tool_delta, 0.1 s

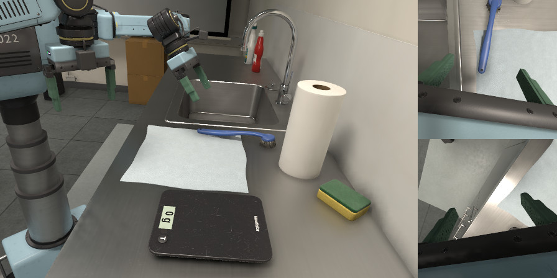R -258 245 588, 0 100 0, 73 0 69, 110. L -2 279 796, 55 82 -16, -27 0 -96, 110. Camera 1332, 4 48 87, 100 -8 0

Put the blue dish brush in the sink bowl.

R500500522500500500500 L487500518
